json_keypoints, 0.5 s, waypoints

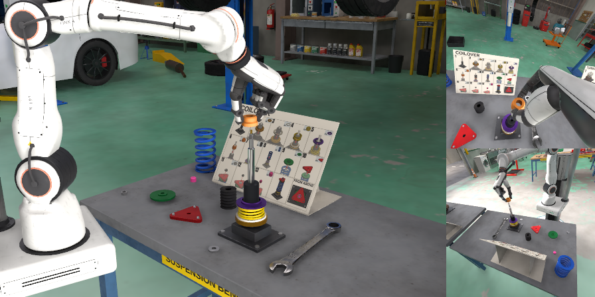R 560 -137 1070, 3 36 -93, 100 -9 0, 19, tips 21 37 177, 22 90 178, 10 64 89, -15 60 80, -31 59 73. Camera -114 -1214 1391, 46 83 -31, 87 -49 -2
{"arm": {"points": [556.4, -179.7, 1182.4, 540.3, -134.9, 1070.6, 579.1, -138.3, 1070.4], "thumb": [21.3, 36.9, 176.9], "index": [21.6, 90.4, 177.9], "middle": [9.6, 63.8, 89.5], "ring": [-14.5, 59.9, 79.9], "little": [-31.2, 59.2, 72.6]}}

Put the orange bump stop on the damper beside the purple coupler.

{"arm": {"points": [559.1, -180.1, 1071.3, 551.5, -136.5, 959.2, 574.5, -138.7, 959.2], "thumb": [21.5, 45.5, 174.7], "index": [22.6, 82.3, 176.0], "middle": [9.5, 63.8, 89.5], "ring": [-14.9, 60.3, 79.4], "little": [-30.4, 58.6, 72.6]}}
